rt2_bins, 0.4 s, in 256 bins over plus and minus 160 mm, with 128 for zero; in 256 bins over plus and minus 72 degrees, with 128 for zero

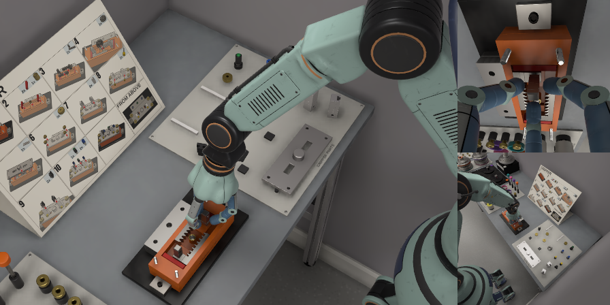R 433 213 70, 8 24 -97, -85 53 6, 25, tips 0 -20 147, 18 10 146, -17 10 146. Base. Camera 47 704 1153, 32 -49 -81, -83 -56 0

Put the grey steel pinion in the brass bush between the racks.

0 134 100 157 126 132 112 178 128 121 128 134 132 128 122 132 128 128 128 128
